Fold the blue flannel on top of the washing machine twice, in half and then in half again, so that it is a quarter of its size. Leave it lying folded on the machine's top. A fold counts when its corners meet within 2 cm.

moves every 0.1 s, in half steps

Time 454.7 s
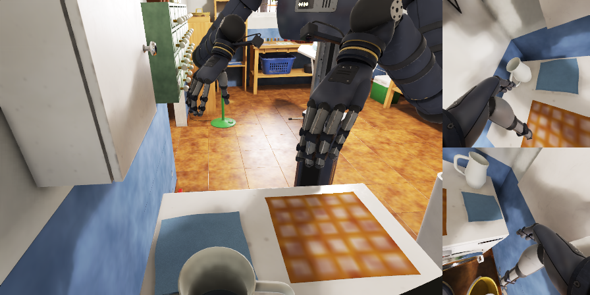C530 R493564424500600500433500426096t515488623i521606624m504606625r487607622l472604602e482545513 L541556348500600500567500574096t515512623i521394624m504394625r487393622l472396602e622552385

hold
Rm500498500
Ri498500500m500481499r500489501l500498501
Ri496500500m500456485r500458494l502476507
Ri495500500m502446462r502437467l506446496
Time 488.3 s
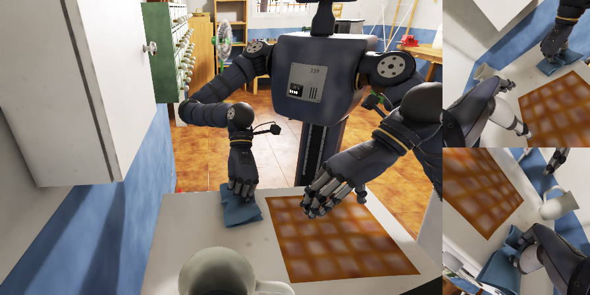C530 R512615383483598498519501402003t515532623i516556624m507544566r490540559l479540554e470586472 L552586344495600499598505516096t515512623i521394624m504394625r487393622l472396602e632595363

Rt501498501m500500502r500501501l500500502
Rm500500503r500500502
Ri500503501
Rt500494501i499507501m500500502r500500502l500500502
Rt500488502i499516502m500500502
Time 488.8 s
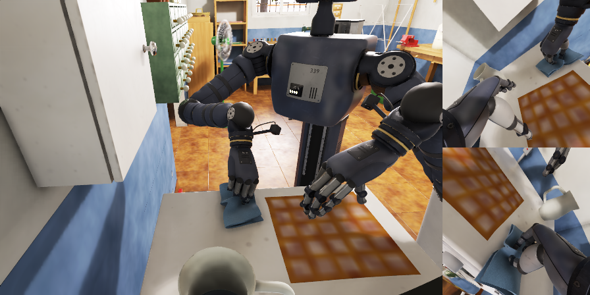C530 R511615383483598498519501402006t514530623i516559624m507544570r490541562l478540556e470586472 L552586344495600499598505516096t515512623i521394624m504394625r487393622l472396602e632595363

Rt501484501i499520501m500500502r500500502l500500502
Rt501486501i499518501m500500502r500500502l500500502
Rt501488500i499515500m500500502
Rt501491500i500511500m500500503r500500502
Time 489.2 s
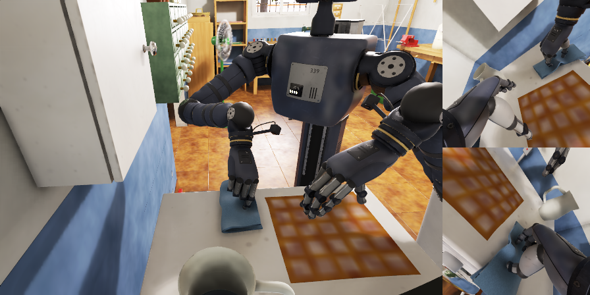C530 R511615383483598498519501402029t514517624i515578625m507544572r490541564l478540558e470586472 L552586344495600499598505516096t515512623i521394624m504394625r487393622l472396602e632595363

Ri500509500
Rt501494500r500499501l501499501
Rr500499501
Ri500504501
Rt501499501i500502501
Rt501508500i501493500m500500499r500500499l500500499
Rt501515498i501486498m500500497r500500497l500500497
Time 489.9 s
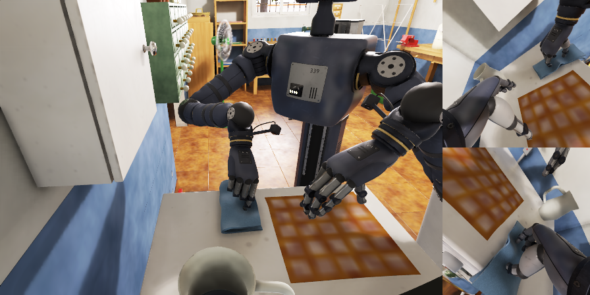C530 R511615383483598497519501402031t515516624i515579625m507544574r491540566l479539559e470586472 L552586344495600499598505516096t515512623i521394624m504394625r487393622l472396602e632595363

Rt502517498i502484498l501500497
Rt501510499i501490499m500500497r500500497
Rt501504500i500497500m500500497r500500497l501501498
Rt500501501m500500497l500500498
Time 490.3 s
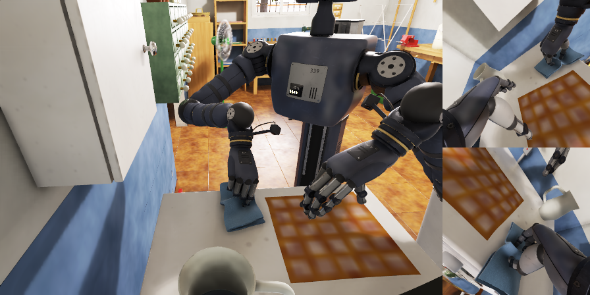C530 R511615383483598498518501402012t515529623i516566624m507544570r491540562l479539556e470586472 L552586344495600499598505517096t515512623i521394624m504394625r487393622l472396602e632595363

Rt500500501i499500501m500500497r499500497l500500498
Rt500499501i499501501r499501499l500500499
Rt501496501i500504501l500501500
Rt500486501i499513501m500500502r500500502l500500502
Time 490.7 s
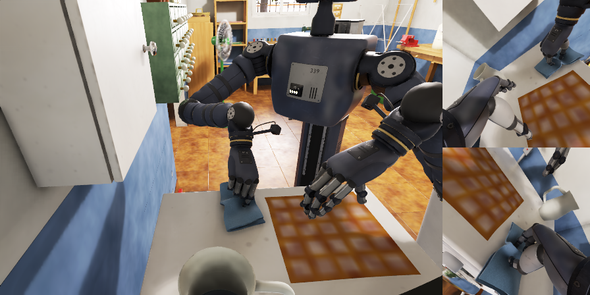C530 R512615383483598498519501402012t515529624i515567625m507544567r490540560l479540554e470586472 L552586344495600499598505517096t515512623i521394624m504394625r487393622l472396602e632595363

Rt500476501i499523501m499501504r500498503l500499504
Rt501475500i500523500m499500506r500498503l500499504
Rt501479499i501519499m500499505r500500502l500500503
Rt501483499i501516499
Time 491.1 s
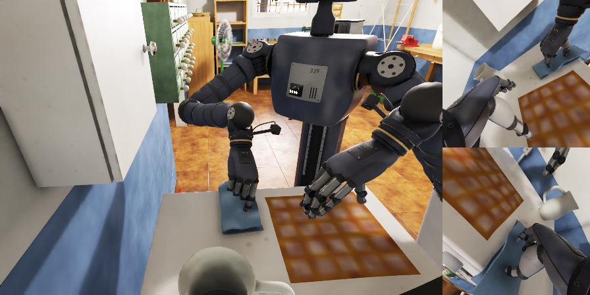C530 R511615383483598497519501402042t514508624i515586625m506544573r490539564l478539559e470586472 L552586344495600499598505516096t515512623i521394624m504394625r487393622l472396602e632595363

Rt502485499i501514499r500501501
Ri501512499r500501502
Rt502494499i501510498
Rt501506501i501497500
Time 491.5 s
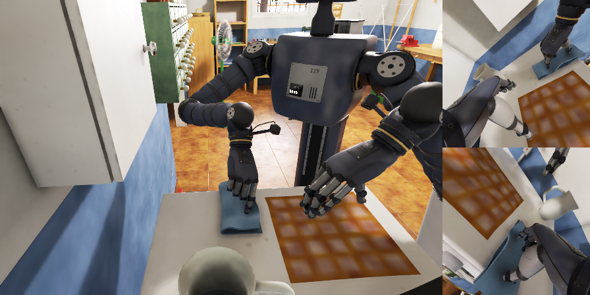C530 R511615383483598497518501402057t515496624i515593626m506543574r490540565l478539559e470586472 L552586344495600499599505516096t515512623i521394624m504394625r487393622l472396602e632595363

Rt501516502i501487501m500500497r500500498l501500498
R500508500t501522501i501481501r500500497
Ri501483500m500500497r500500497l501500497
Rt501512499m500500497r500500497
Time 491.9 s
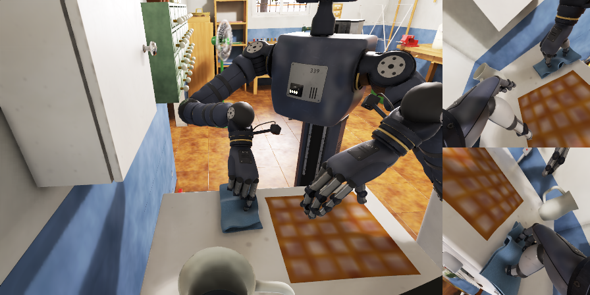C530 R511615383483598497519501402038t514510625i515582626m506543571r490540563l479539557e470586472 L552586344495600499598505517096t515512623i521394624m504394625r487393622l472396602e632595363

Rt501510498i500491498m500500497r500500497l501500498
Rt501509499i500492499m500500497r500500497l500500498
Rt501506499m500500497r500500497l500500498
Rm500500497r500501498l500501498
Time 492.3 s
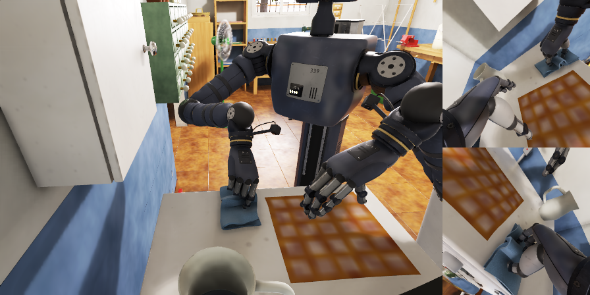C530 R511615383483598497519501402023t514520624i515572625m506543567r490540559l479539554e470586472 L552586344495600499598505517096t515512623i521394624m504394625r487393622l472396602e632595363

Ri500498500m500501499
Rt501501500m500501501r499502501l500501500
R500500500500500500500m500500503r499501502l500500502
Rr500500502
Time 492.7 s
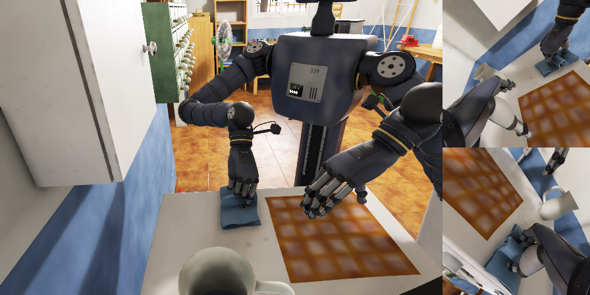C530 R512615383483598497518501402022t514521624i515571625m506544568r490541560l478540554e470586472 L552586344495600499598505517096t515512623i521394624m504394625r487393622l472396602e632595363

Rt501502500m500500502r500500502l500499502
Rm500500502
Rr500500501
R500500500
hold
hold
hold
R500500500
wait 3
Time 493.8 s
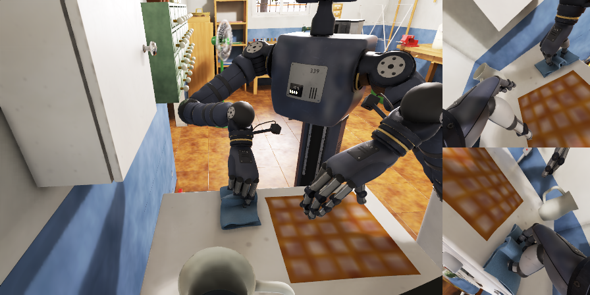C530 R512615383483598497519501402021t514521624i515571625m506544570r490541562l478540556e470586472 L552586344495600499598505517096t515512623i521394624m504394625r487393622l472396602e632595363

R500506502496500499500
R497512504492500499500t501493502i500507502m500500501r500500501l501500501
R497510504t501479502i500522502m500500502r500500502l501500502
R497510504498502500500t501471500i500527500m500500504l500500502
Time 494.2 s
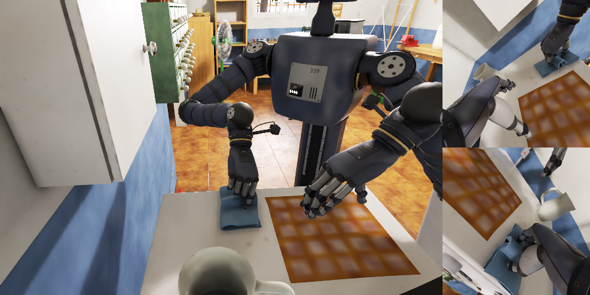C530 R512615383483598493519497402031t514516625i515580627m506544571r490541563l479540557e470587474 L553586344495600499598505517096t515512623i521394624m504394625r487393622l472396602e632595363

R497512504500504500500t502471497i501525496r500500502l500500502
R497512506502504498500t503477495i501518495r500500502
Rt504483495i501512496
R499508506500504500500t504489496i500507497r500499501l500500501
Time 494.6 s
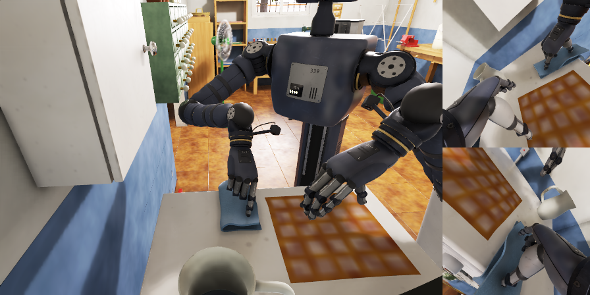C530 R511615384483598495517498401074t514486622i516608623m506544574r490541565l478539559e470588474 L552586344495600499598505517096t515512623i521394624m504394625r487393622l472396602e632595363

Ri500503499
R500504502498504500500t502499500i500501500
R500502502t502503502i500498501
R499502504500504500500t502506502i500496501
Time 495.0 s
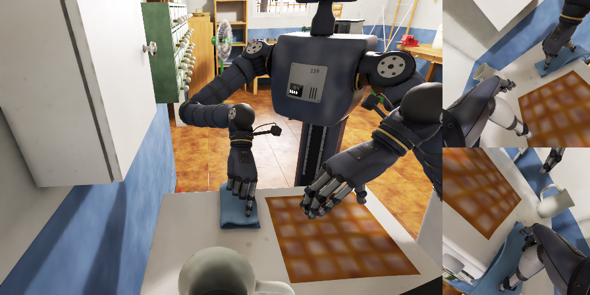C530 R511616384483598495514497401080t515482620i515610622m506544574r490540566l478539560e470588474 L552586344495600499598505516096t515512623i521394624m504394625r487393622l472396602e632595363

Rt502508503i500495501
R500502502500502500500t502510503i500495502
R500494502500502500500t501511503i500494502
R500484500499502504500t501511503i500492502
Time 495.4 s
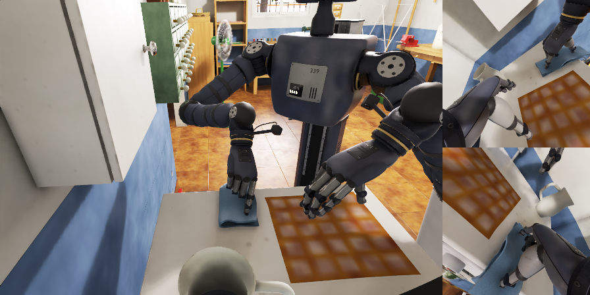C530 R511615385483598495512497401070t516489623i515605624m506544574r490540566l478539560e470588474 L552586344495600499598505517096t515512623i521394624m504394625r487393622l472396602e632595363

R502470498498502510500t501509502i500493502
R502460500498500514500t500503501i500500501
R504464501498500514500t499496500i500504500
R502474500500500512500t498494499i500504499
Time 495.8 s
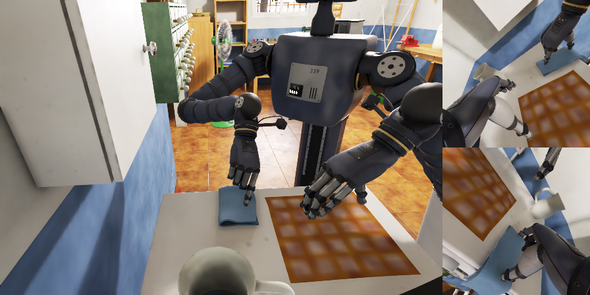C530 R511608385474596494512497401063t517495625i515602625m506544574r490540566l478539560e470584470 L552586344495600499598505517096t515512623i521394624m504394625r487393622l472396602e632595363

Rt499495499
R500496500
hold
hold
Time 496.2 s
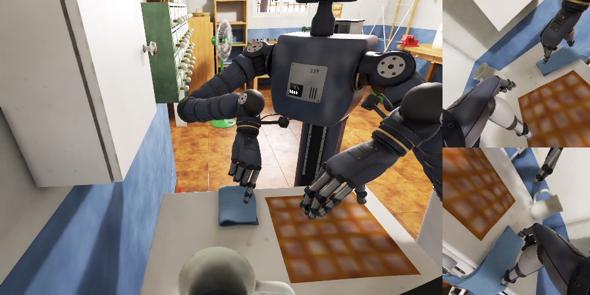C530 R511606385471596494512498401068t515490624i515602625m506544574r490540566l478539560e470583469 L552586344495600499598505517096t515512623i521394624m504394625r487393622l472396602e632595363

hold
hold
hold
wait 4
Re514524502
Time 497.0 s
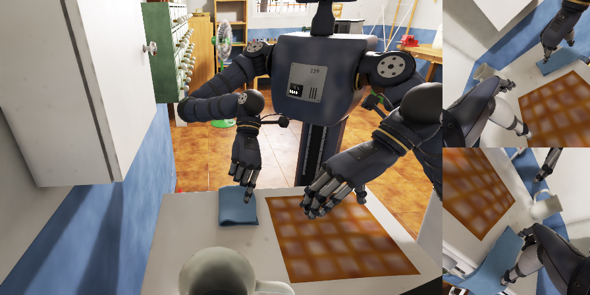C530 R511606385471596494512498401068t515490624i515602625m506544574r490540566l478539560e470583469 L552586344495600499598505517096t515512623i521394624m504394625r487393622l472396602e632595363

Re528546502
Re534552501
Re536550500
Re526534500
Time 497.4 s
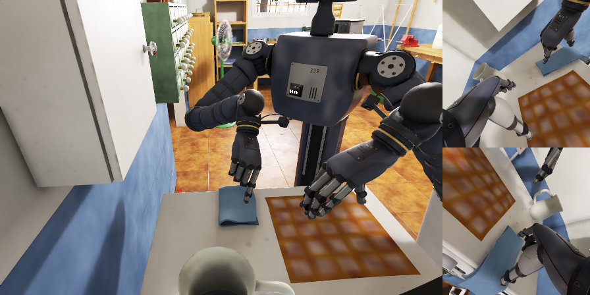C530 R511606385472596494512498401068t515490624i515602625m506544574r490540566l478539560e477594469 L552586344495600499598505517096t515512623i521394624m504394625r487393622l472396602e632595363

hold
hold
R498502502500502500500t500508501i500495501
R498504502500502498500t500514501i500488501
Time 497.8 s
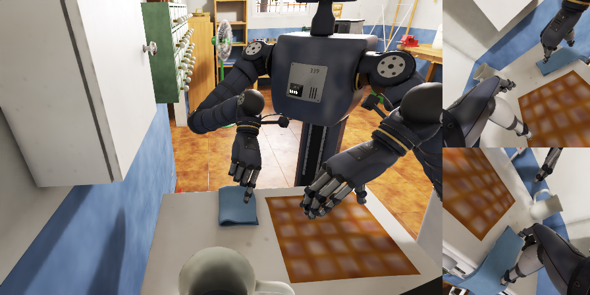C530 R511606385472596495512498401065t516492624i515600626m506544574r490540566l478539560e478595469 L552586344495600499598505517096t515512623i521394624m504394625r487393622l472396602e632595363

R498504502501500496500t500513500i500491500
R498504502501500494500t500510499i500495498
R498504502501502492500t500511500i500494499
R497504504501502492500t500506500i500489500
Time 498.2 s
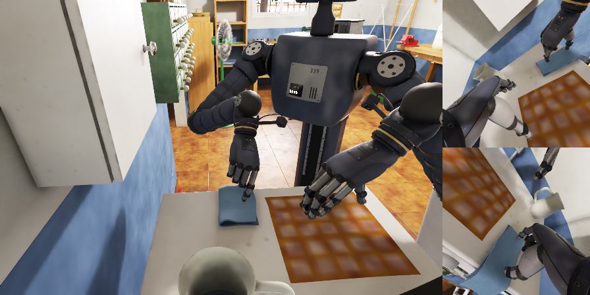C530 R511607385475597495511498401045t516507624i515589625m506544574r490540566l478539560e478596470 L552586344495600499598505517096t515512623i521394624m504394625r487393622l472396602e632595363

R497504504499502494500t500505500i500495500
R498504502499502494500t500503500i500496500
R498504502501500492500i500497500
R497504504501500492500t499500500i500498500
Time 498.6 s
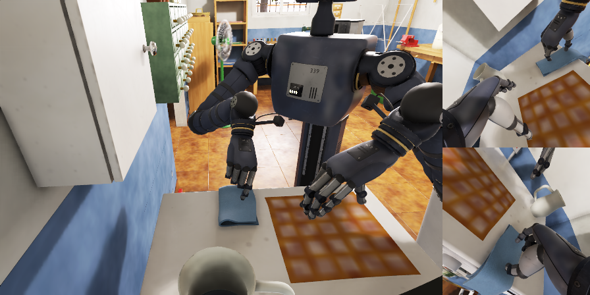C530 R511608386480598496510497400034t516513624i515581626m506544574r490540566l478539560e478597472 L552586344495600499598505517096t515512623i521394624m504394625r487393622l472396602e632595363

R497506504501502492500t500506499i500492499m500500499r500500499l501500499
R497508504501502492500t500502500i500497500m499500500r500501500l501500500
R498508502501502494500t500509499i500492499m500500499r500500499l500500499
R498510502501502494500t500498500i500503500m500500501r500500501l500500501
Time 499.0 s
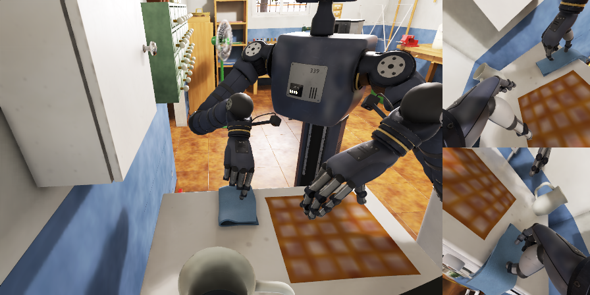C530 R510610387486599497508498400028t515517624i515575625m506544574r490540565l479539559e478598474 L552586344495600499598505517096t515512623i521394624m504394625r487393622l472396602e632595363

R498512502501502494500
R497514504501502496500
R500514502
R500516502500500498500i500501500
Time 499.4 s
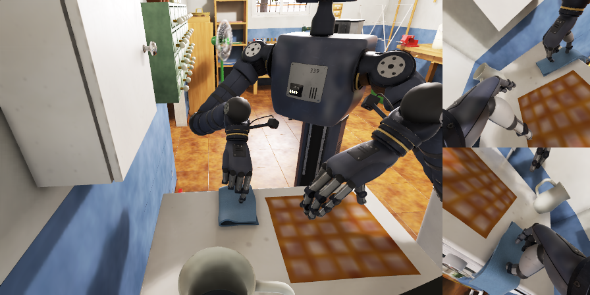C530 R510613387489599498507498400030t515515624i515578625m506544574r490540566l479539560e479600476 L552586344495600499598505517096t515512623i521394624m504394625r487393622l472396602e632595363

R500514502501500496500
R500512502
hold
R500506500500502500500t500500501
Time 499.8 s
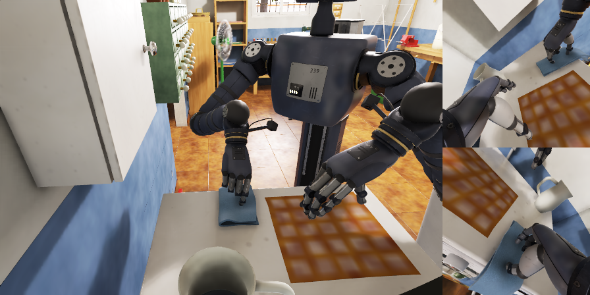C530 R510615387491600498507498400030t515516624i515578625m506544574r490540566l479539560e479601477 L552586344495600499598505517096t515512623i521394624m504394625r487393622l472396602e632594363

hold
Ri500500501
hold
hold
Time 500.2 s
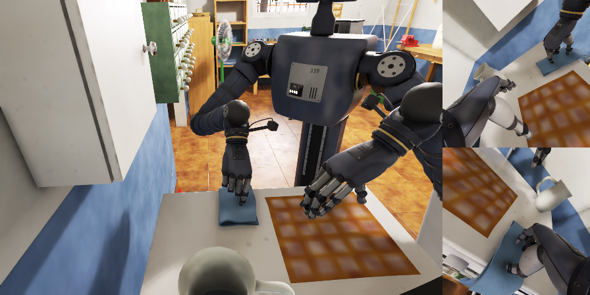C530 R510615387491600498506498400030t515516625i515578626m506544574r490540566l479539560e479601477 L552586344495600499598505517096t515512623i521394624m504394625r487393622l472396602e632595363

Ri500501500
Rt501499500
hold
hold
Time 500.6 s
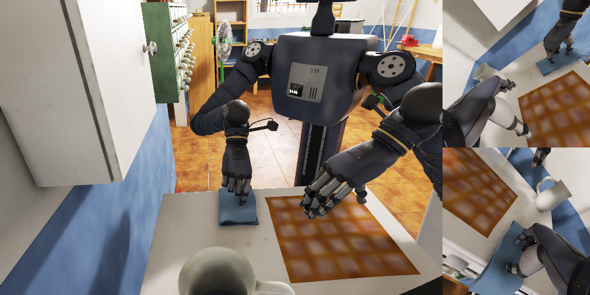C530 R510615387491600498506498400030t515516625i515578626m506544574r490540566l479539560e479601477 L552586344495600499598505517096t515512623i521394624m504394625r487393622l472396602e632595363

hold
hold
R499506496i499502500
R499506492
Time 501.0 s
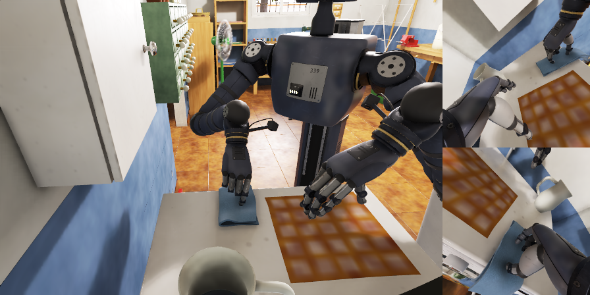C530 R510615387491600498506498400030t515515625i515578626m506544574r490540566l479539560e479601477 L552586344495600499598505517096t515512623i521394624m504394625r487393622l472396602e632595363

R500506486
R501506482t500505500i500496500
R501506484t500513500i500489500
R500506488i500494500
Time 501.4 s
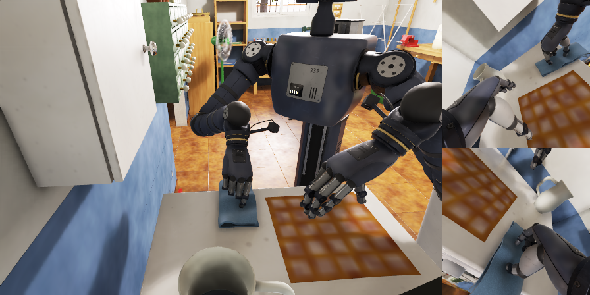C530 R510615384491600498506499400030t514515625i514575626m506544574r490540566l479539560e480600474 L552586344495600499598505517096t515512623i521394624m504394625r487393622l472396602e632595363

R499506492t501511500i501493500
R499506494t501505500
Rt501504499i500495499
R501506496t501511497i501488497m500500498r500500498l500500498
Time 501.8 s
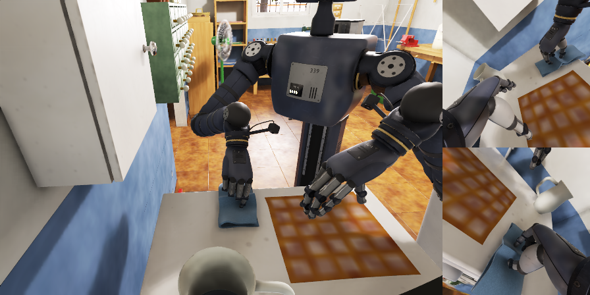C530 R510615383491600498506498400017t514524625i515568626m506543574r490540566l479539560e480600473 L552586344495600499598505517096t515512623i521394624m504394625r487393622l472396602e632595363

Rt502517495i502483495m500500497r500500497
R500504498t502516496i502485496r500500498l501500498
R500496498t502507498i501495498
R500484500t501497501i500505501m500500502r500500501l500500501
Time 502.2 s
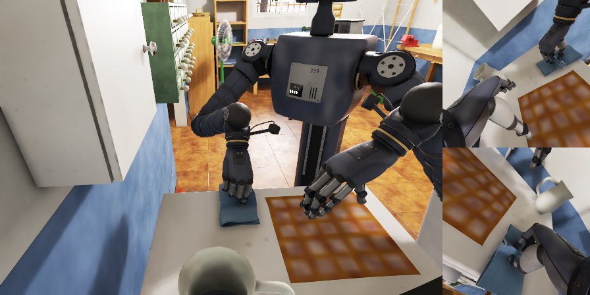C530 R510615382491600498506498400003t515533623i516558624m506543571r490540564l479539558e480600473 L552586344495600499598505517096t515512623i521394624m504394625r487393622l472396602e632595363

R500468500t500489502i499513502r500500502
R500458500t500491502i499511502m500500502l500500502
R500464500t500489501i499512501
R500476500i499506500
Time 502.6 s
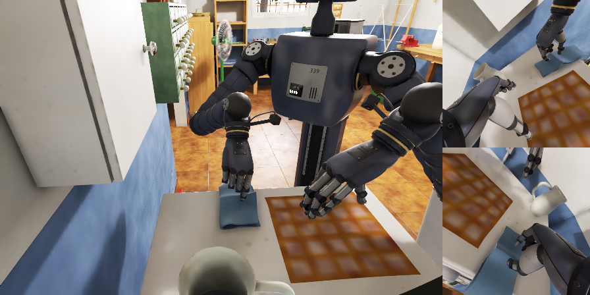C530 R510608382491600498506498400018t515524625i515570626m506543574r490540566l479539559e479597470 L552586344495600499598505517096t515512623i521394624m504394625r487393622l472396602e632595363

R500488500t500496500i500503500
hold
hold
hold
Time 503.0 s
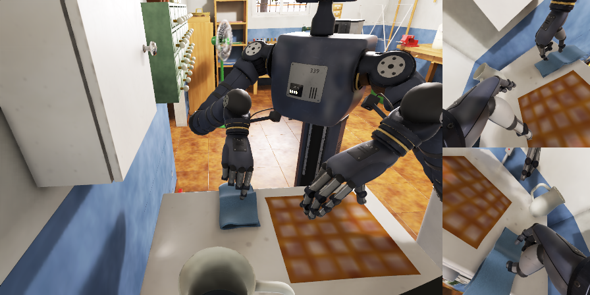C530 R510606382491600498506498400026t515518625i515575626m506543574r490540566l479539560e479596469 L552586344495600499598505517096t515512623i521394624m504394625r487393622l472396602e632595363

hold
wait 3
R499500516492500499500t500495500i500506500
R499498534484500497500t500486500i500514500
R496498550476500496500t500486500i500513500
